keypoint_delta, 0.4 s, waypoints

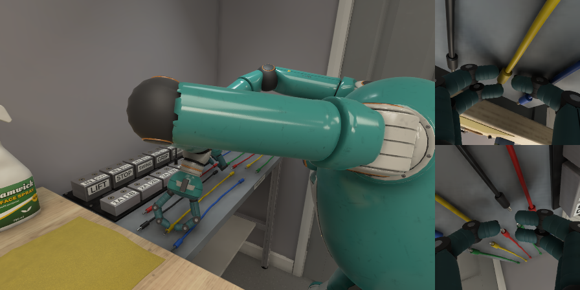R 11 373 847, 21 86 47, -61 -26 75, 16, tips 0 -17 129, 12 16 131, -12 16 131. L -104 405 509, -28 87 -41, 96 25 -13, 11, tips 0 13 130, 12 -18 132, -12 -12 129. Base. Camera 1262, 1 33 94, 100 -3 0

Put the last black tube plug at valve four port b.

R500499501500503495494500502t500500499i500500500m500500500 L490481501506501501496499502t500504500i500501499m500497501 B500500500
